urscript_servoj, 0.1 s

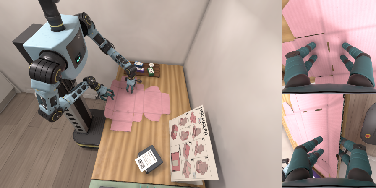R joints -18 17 -64 113 -43 -76 -110, 251 -14 51, 60 -1 -80, -80 1 -60, 33, tips 19 -23 131, 19 27 132, -19 27 132, -19 -23 131. L joints 19 24 -48 91 30 -87 123, 402 131 17, 0 0 -100, -17 -98 0, 64, tips 19 40 131, 19 -40 131, -19 -40 131, -19 40 131. Torso joints 828. Base. Camera 481 -644 950, 1 61 -79, 100 6 6
servoj([-0.3203, 0.2895, -1.1202, 1.9665, -0.7586, -1.3219, -1.9228]) # right
rq_move(179) # right
set_thumb([0.019, -0.023, 0.131]) # right
set_index([0.019, 0.027, 0.132]) # right
set_middle([-0.019, 0.027, 0.132]) # right
set_ring([-0.019, -0.023, 0.131]) # right
servoj([0.3332, 0.4185, -0.8354, 1.5841, 0.5277, -1.5145, 2.1488]) # left
rq_move(108) # left
set_thumb([0.019, 0.040, 0.131]) # left
set_index([0.019, -0.040, 0.131]) # left
set_middle([-0.019, -0.040, 0.131]) # left
set_ring([-0.019, 0.040, 0.131]) # left
set_torso([0.828])
set_base([0.000, 0.000, 0.0000])

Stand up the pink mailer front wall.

servoj([-0.2705, 0.2451, -1.0499, 2.0362, -0.6003, -1.4138, -2.0740]) # right
rq_move(213) # right
set_index([0.019, 0.021, 0.131]) # right
set_middle([-0.019, 0.021, 0.130]) # right
servoj([0.3313, 0.4134, -0.8422, 1.5604, 0.5234, -1.4978, 2.1405]) # left
rq_move(106) # left
set_thumb([0.019, 0.041, 0.131]) # left
set_index([0.019, -0.041, 0.131]) # left
set_ring([-0.019, 0.043, 0.132]) # left
set_base([0.000, 0.000, -0.0001])
